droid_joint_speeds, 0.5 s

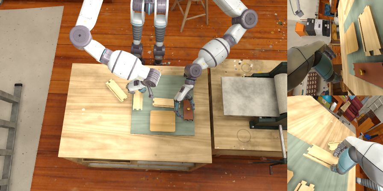R joints 83 18 -99 89 72 -106 163, 602 -9 89, -10 12 -99, -1 -99 -12, 38, tips 21 31 153, 30 87 155, 6 93 154. L joints 39 57 -54 109 -2 -38 10, 717 302 126, 67 41 -61, -60 79 -13, 75, tips 22 -10 153, 30 -106 155, 6 -106 154. Torso joints 560. Base. Camera 1197 115 1636, -34 -5 -94, -11 99 -2

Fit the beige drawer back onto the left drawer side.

[-0.10, 0.22, 0.32, -0.11, 0.46, 0.13, -0.21, 0.81, 0.000, 0.000, 0.000, 0.000, 0.000, 0.000, 0.000, 0.000, 0.000, 0.00, 0.00, 0.00, 0.01, 0.00, -0.01, 0.00, 0.37, 0.000, 0.000, 0.000, 0.000, 0.000, 0.000, 0.000, 0.000, 0.000, -0.001, 0.000, 0.000, 0.000]
